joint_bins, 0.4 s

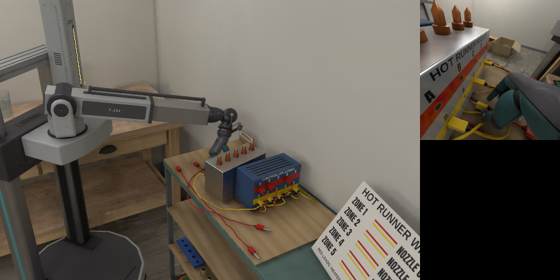R joints -37 79 228 -34 -102 167, 648 279 890, 43 -17 -88, -51 -86 -8, 6, tips 15 30 122, 15 65 123, 6 36 87, -9 31 78, -18 32 70. Torso joints 704. Base. Camera 1206 -1182 1884, -35 80 -48, 92 40 1

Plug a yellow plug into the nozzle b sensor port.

130 128 130 133 129 128 18 128 128 128 128 128 128 128 128 128 128 128 128 128 128 128 128 128 128 128
